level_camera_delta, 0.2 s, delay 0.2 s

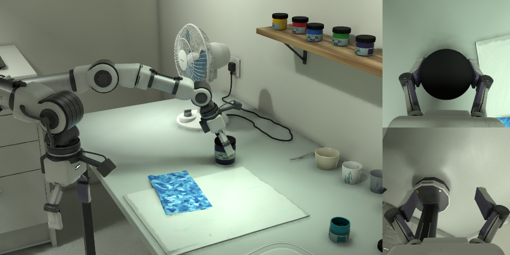R -250 567 953, 0 100 0, -33 -1 -94, 96. L 109 756 1695, 40 91 8, 20 0 -98, 72. Camera 806, -1 37 93, 100 2 0

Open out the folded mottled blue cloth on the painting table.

R501500500500500500500 L500502500500500500522
